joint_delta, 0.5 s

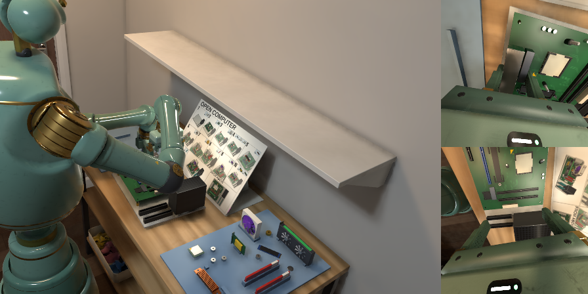R joints 55 17 -58 97 107 -141 27, 442 -69 175, 0 0 -100, 100 1 0, 110. L joints 33 4 -33 81 65 -129 72, 469 104 54, 0 0 -100, -12 -99 0, 44. Torso joints 389. Base. Camera -188 -1030 964, 58 62 -53, 78 -62 11

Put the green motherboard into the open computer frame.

R500500500499500500499500 L498502499496497513491490 B500500500
